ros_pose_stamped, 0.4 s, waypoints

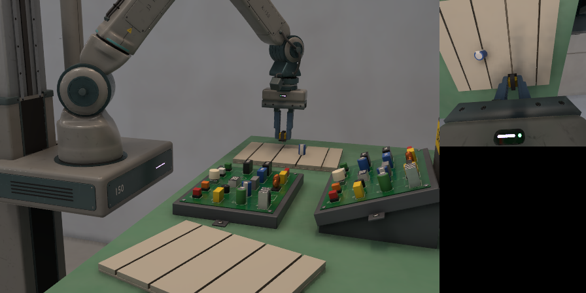R 443 321 48, 0 1 -100, -100 -3 0, 19. Camera 699 -937 327, -32 92 -24, 94 33 1
pose: {position: {x: 0.4428, y: 0.3209, z: 0.0478}, orientation: {x: -0.716, y: 0.698, z: 0.003, w: 0.001}}
gripper: {position: 0.0187}

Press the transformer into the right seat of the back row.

pose: {position: {x: 0.4541, y: 0.2568, z: 0.0984}, orientation: {x: -0.716, y: 0.698, z: 0.003, w: 0.000}}
gripper: {position: 0.0004}
